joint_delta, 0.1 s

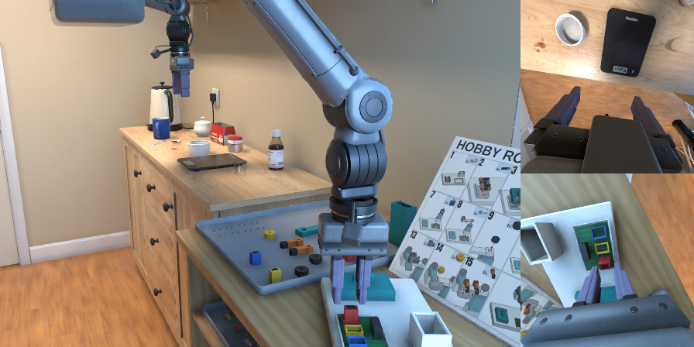R joints 29 81 -79 76 -40 3 20, 264 -641 75, 0 0 -100, -90 43 0, 27. L joints 5 92 -21 119 -75 -6 117, 319 472 283, 0 0 -100, 0 -100 0, 94. Torso joints 740. Base. Camera -132 -1178 441, 40 88 -26, 91 -42 0

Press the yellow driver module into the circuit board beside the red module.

R494525502586504456498507 L500501500500501500500500 B500500500
